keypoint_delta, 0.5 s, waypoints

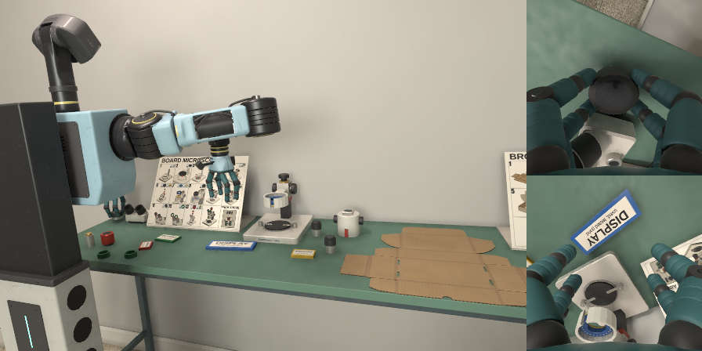R -154 302 1197, 0 100 0, -64 0 77, 74, tips 18 -45 131, 19 45 131, -19 46 131, -19 -45 131. L -679 442 1564, 0 100 0, -1 0 100, 33, tips 19 24 130, 19 -25 131, -19 -25 131, -19 24 131. Base. Camera 1262, -1 20 98, 100 7 0

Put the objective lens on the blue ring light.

R500500500497500503503500496t500500500i500500500m500500500r500500500 L504425489501500485501500514t500489497i500518494m500520494r500481494 B500500500
